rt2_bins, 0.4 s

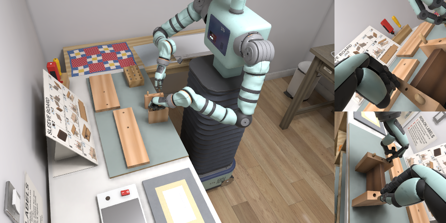R 365 0 1002, 0 0 -100, 72 69 0, 0, tips 14 34 105, 20 43 106, 6 46 106. L 438 117 971, 24 -25 -94, -83 45 -33, 0, tips 17 -37 68, 18 -34 102, 5 -37 63. Base. Camera 746 980 1867, -29 -65 -70, -93 36 5

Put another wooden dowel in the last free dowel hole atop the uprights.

0 128 135 123 128 128 128 255 128 128 128 128 128 128 128 128 128 128 127 128 128 128 128 255 128 128 128 128 130 127 128 128 128 128 128 128
